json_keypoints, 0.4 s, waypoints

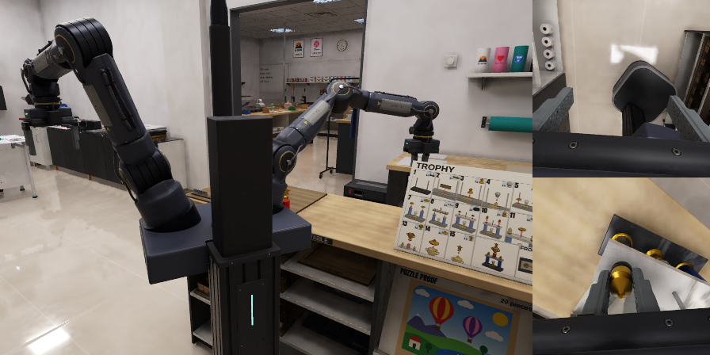R -47 -741 1059, 0 1 -100, -34 -94 -1, 25. L 277 439 1184, 0 0 -100, 50 -86 0, 110. Base. Camera -874 255 1361, 88 -40 -27, -41 -91 0
{"right": {"points": [-47.1, -741.8, 1178.8, -39.5, -719.6, 1059.0, -54.7, -762.0, 1058.6]}, "left": {"points": [276.5, 439.0, 1304.1, 309.4, 383.0, 1184.1, 244.1, 495.4, 1184.1]}, "base": [0.0, 0.0, 0.000]}

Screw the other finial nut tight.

{"right": {"points": [-47.5, -741.9, 1178.5, -37.4, -738.6, 1058.6, -56.6, -743.9, 1058.5]}, "left": {"points": [276.8, 439.0, 1304.2, 309.6, 382.9, 1184.2, 244.3, 495.3, 1184.2]}, "base": [0.0, -0.1, 0.000]}
